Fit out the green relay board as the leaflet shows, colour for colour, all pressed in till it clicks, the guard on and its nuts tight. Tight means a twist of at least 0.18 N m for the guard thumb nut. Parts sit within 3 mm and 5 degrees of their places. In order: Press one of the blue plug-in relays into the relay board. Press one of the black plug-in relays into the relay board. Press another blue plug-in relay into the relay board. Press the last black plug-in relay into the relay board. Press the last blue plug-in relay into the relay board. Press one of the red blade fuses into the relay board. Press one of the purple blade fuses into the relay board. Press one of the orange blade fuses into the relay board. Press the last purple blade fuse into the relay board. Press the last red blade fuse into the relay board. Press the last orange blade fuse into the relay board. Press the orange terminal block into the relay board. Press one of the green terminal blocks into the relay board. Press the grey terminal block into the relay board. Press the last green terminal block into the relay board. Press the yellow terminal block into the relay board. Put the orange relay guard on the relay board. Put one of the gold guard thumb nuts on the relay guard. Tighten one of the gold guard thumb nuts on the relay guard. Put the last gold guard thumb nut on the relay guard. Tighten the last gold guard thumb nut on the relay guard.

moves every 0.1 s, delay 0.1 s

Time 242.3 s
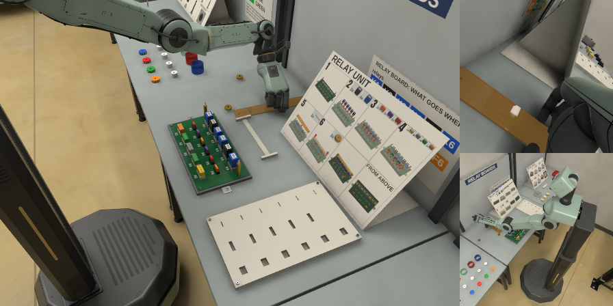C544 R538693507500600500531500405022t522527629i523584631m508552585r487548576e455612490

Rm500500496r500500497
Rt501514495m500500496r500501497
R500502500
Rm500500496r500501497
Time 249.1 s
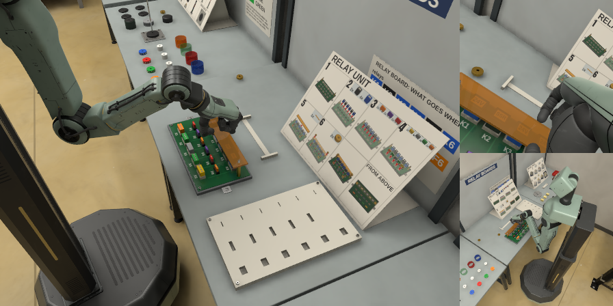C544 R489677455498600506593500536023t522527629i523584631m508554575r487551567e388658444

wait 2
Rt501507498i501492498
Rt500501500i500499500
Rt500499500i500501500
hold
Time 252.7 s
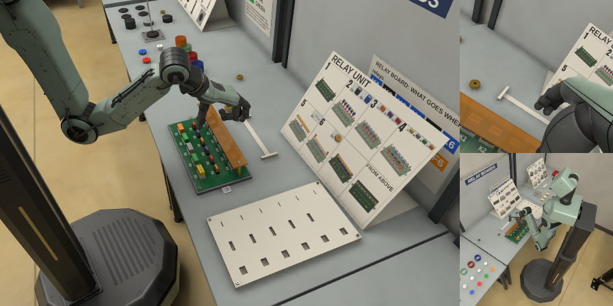C544 R490665458498600506594500535107t520492649i530617650m508619649r487549580e394657444

R508491545500501499500t500510500i501490500m500489501
R508496548499501499500t500510500i500490500m500489500
R508499550t500511500i500489500m501489500
R508500550500501500500t500511500i500489500m501489500
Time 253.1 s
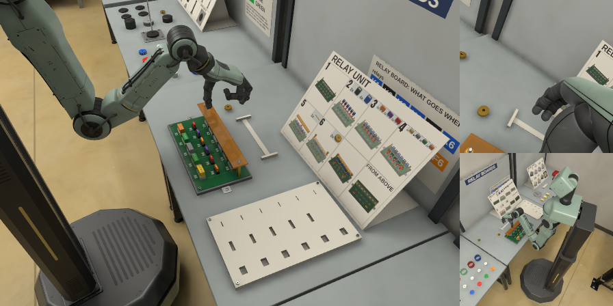C544 R494662478498600504594500534081t520505649i531604650m508605650r487549580e400657447

R509502550500501499500t500511500i500489500m500489500
R508503549500501499500t500510500i500489500m500489500
R508504549t500510500i500489500m500489500
R508505549500501499500t500509500i500495500m500495500
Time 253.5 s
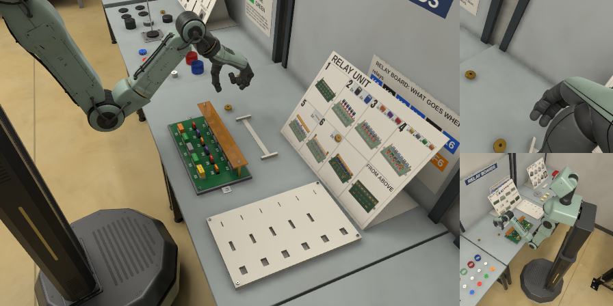C544 R498663500499600503595500532054t520518649i531590650m508591650r487549580e406655454

R508506549t500508500i500496500m500495500
R508507549500501499500t500503500i500497500r500500499
R508508549t500499500i500499500m500499500r500499500
R508509548500500499500t500501500m500499500r500499500
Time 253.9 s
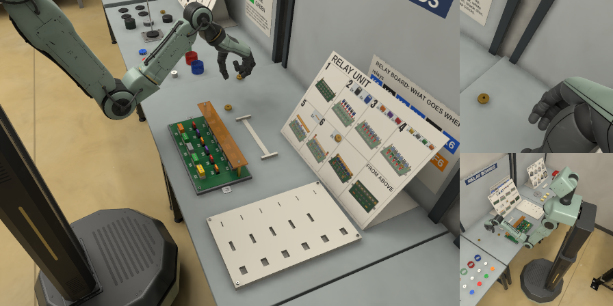C544 R501666519499600502595500531040t520526649i531585650m508586650r487549580e412652464

R509511548499501499500t500506499i500498499m500497499r500500499
R508514547t501514497i499494499m500494498r500500497
R508517543t500501500i500500501m500499500r500501500
R507519537500501499500i500502501m500502501r500500501
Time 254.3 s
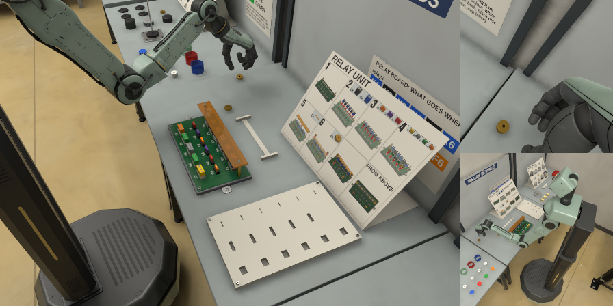C544 R505672543499600500596501529028t520534647i530581649m508581648r487548578e418647476

R504520524r500500502
R502518511
R501511502m500501500
hold
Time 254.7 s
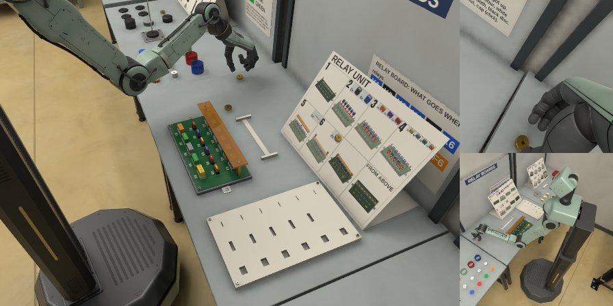C544 R507680553500600499596501529037t520528649i531584650m508584650r487548580e420644482

hold
hold
R501510499
R501518499
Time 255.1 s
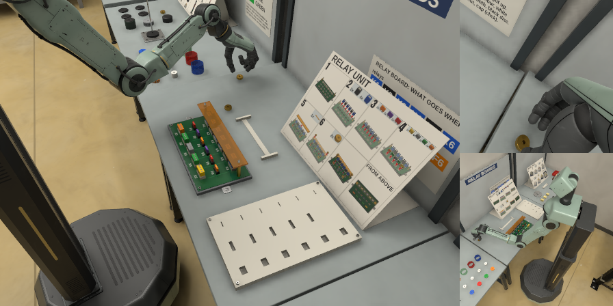C544 R507680553500600500596500529038t520528649i531584650m508585650r487548580e420644481

R500520499
R500517500
R500510500
hold
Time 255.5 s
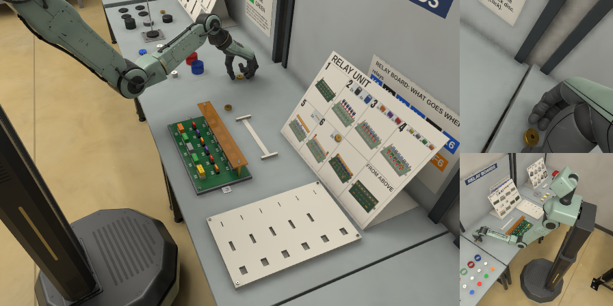C544 R507688552500600499596500529038t520528649i531584650m508585650r487548580e419645480

hold
Rt500504500i500496500m500497500
R500502500t500505500i500495500m500495500
Ri500494500
Rt500505500i500494500m500495500
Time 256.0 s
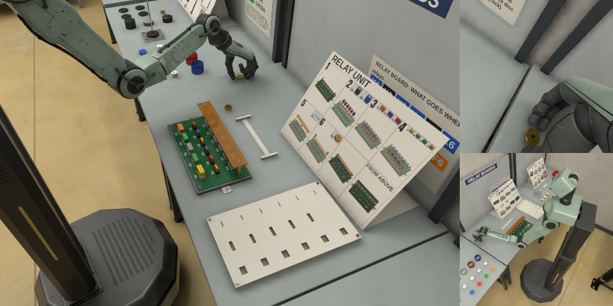C544 R507688553500600500596500529035t520529649i531583650m508583650r487548580e419645480

Rt500505500i500494500m500495500
Rt500505500i500494500m500495500
Rt500506500i500494500m500495500
Rt500506500i500494500m500495500
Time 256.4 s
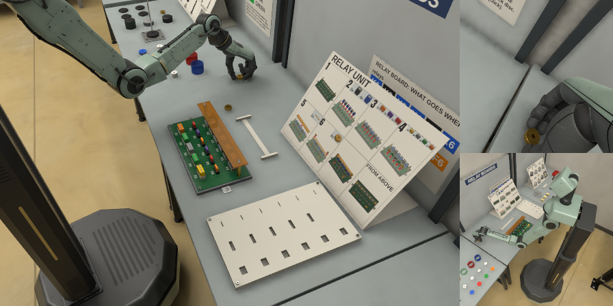C544 R507688553500600500596500529024t520532649i531574650m508576650r487548580e419645480

Rt500504499i500499499m500495500
Rt500502499m500495500
Rt500507498i499496499m500499499
Rt501514497i499492499m500497498r500500498
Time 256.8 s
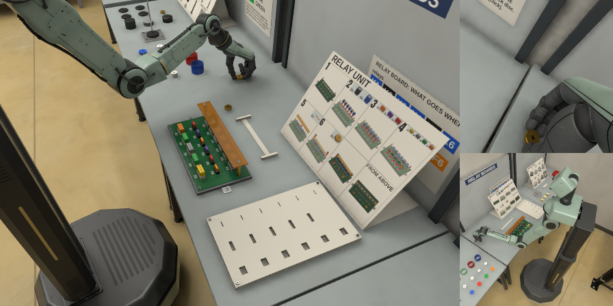C544 R507688553500600500596500529019t519533649i531572650m508572650r487548580e419645480

Rt501519495i499490498m499495497r500500496
Rt502520495m499494497
R500501500i498491497m499493497r500500496
R500499500r500500497
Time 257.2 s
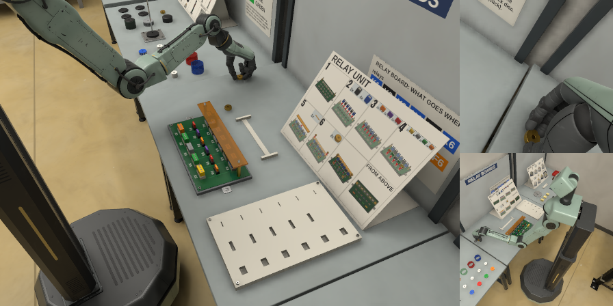C544 R507688552500600500596500529016t519535649i531570650m508572650r487548576e419645480

R500494500t502518495r500500497
R500487500r500501497
R500478500
R500471500r500501497
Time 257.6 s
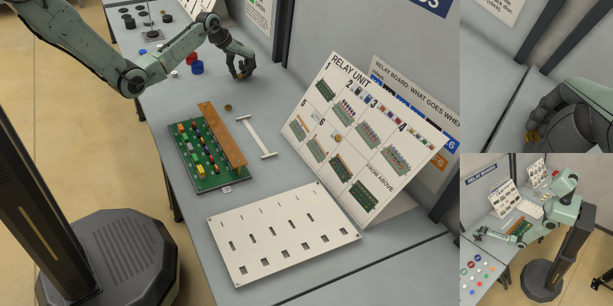C544 R507686552500600500596500528016t519536649i531571651m508571649r487549573e419645480

R500468500
R500467501i498490496r500501497
R500471501
R501476500
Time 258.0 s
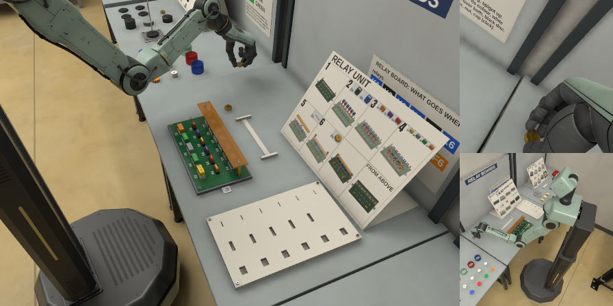C544 R507672552500600500596500528016t519536649i531571651m508571649r487550569e421643482

R500484500i498490497r500502499
R500493500
hold
hold
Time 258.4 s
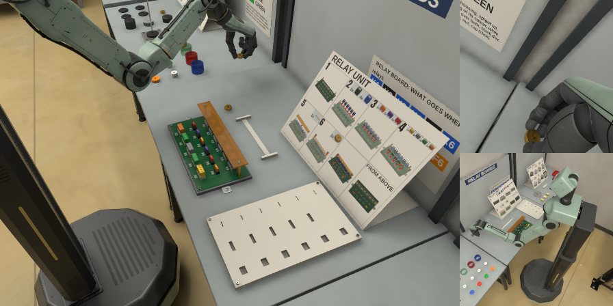C544 R507665553500600500596500529016t519536649i531571651m508571649r487552568e423641484

B499500499
B494500491
B484500476
R500499498 B474501463
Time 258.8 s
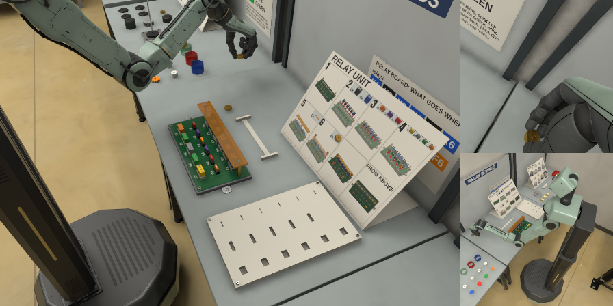C544 R508665551500600499596500528016t519536649i531571651m508571649r487552567e423641483

R499497496 B470501458
B473501462
B481501473
B492500488
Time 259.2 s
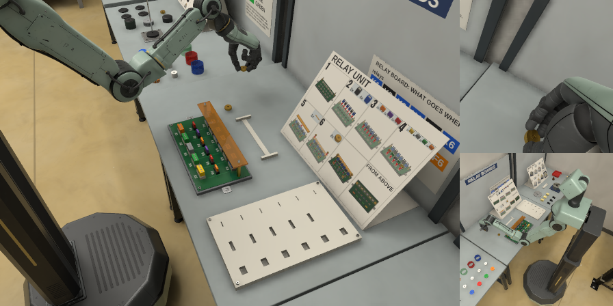C544 R510664526500600500599500516016t519536649i531571651m508571649r487552567e418641470

R501503504
hold
hold
hold
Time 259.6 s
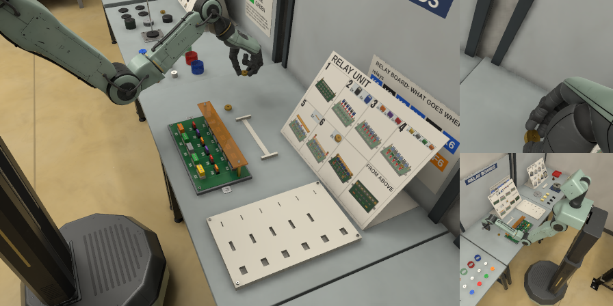C544 R510665524500600500599500514016t519536649i531571651m508571649r487552567e417641468

hold
hold
hold
R500498500
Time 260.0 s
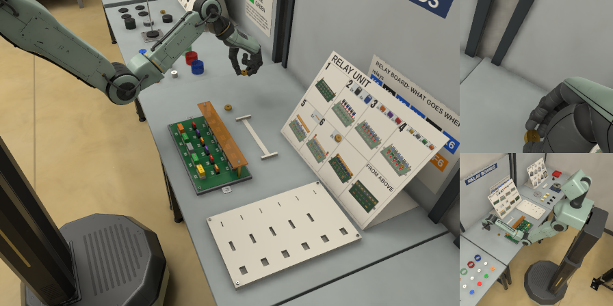C544 R510665523500600500599500514016t519536649i531571651m508571649r487552567e417641468

R499494500e500494500
R500488500t503517495i498489496e500488500
R500483500e500483500
R500479500e501480500
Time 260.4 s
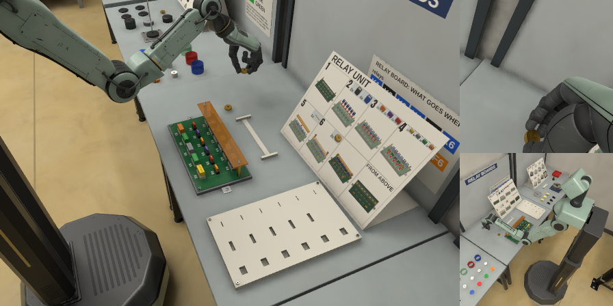C544 R510662523500600500599500514016t519536649i531571651m508571649r487552567e417639468

R500474500e501478501
R500475500e501478501
R500479500e500479500
R500479499e500479500
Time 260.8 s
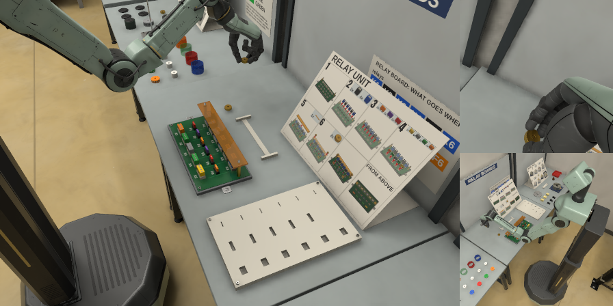C544 R510651523500600500599500514016t519536649i531570650m508571649r487552567e417629468

R500478499e500479500
R500479500e500479500
R500480500e500479500
R500479500e500479500
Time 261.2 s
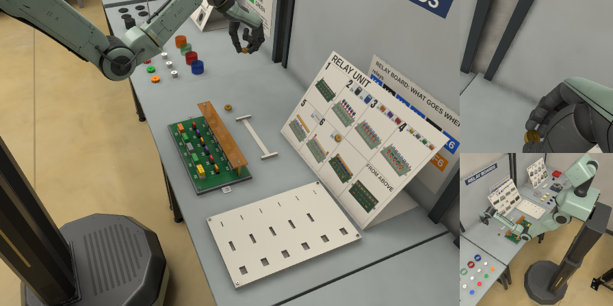C544 R510642523500600500599500514016t519536649i531570650m508571649r487552567e417620468

R500479500e500480500
R500480500e500480500
R500480500e500480500
R500480500e500480500
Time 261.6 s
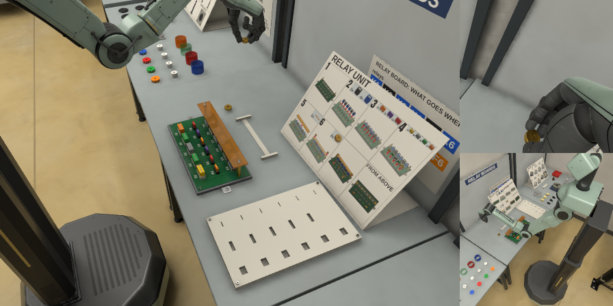C544 R510633523500600500599500514016t519536649i531570650m508571649r487552567e417611468

R499481500e499480500
R499481500e499480500
R500481500e499480500
R500485500e499481499
